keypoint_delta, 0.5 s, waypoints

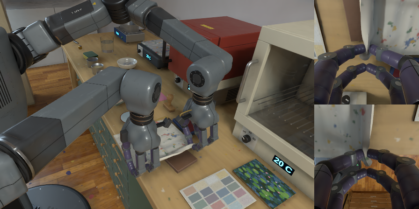R -27 519 438, -2 100 -2, 52 0 -85, 1, tips 22 -12 174, 22 8 173, -22 7 173, -22 -7 173. L 164 518 552, 9 99 6, -52 0 86, 2, tips 22 12 175, 22 -10 174, -22 -8 174, -22 7 174. Camera 568, 3 56 83, 100 -5 0

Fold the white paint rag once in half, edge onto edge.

R505487504503500496499500504t500517492i500477489m500479489r500521489 L506487504502501496497501504t500491496i500513495m500509496r500490496
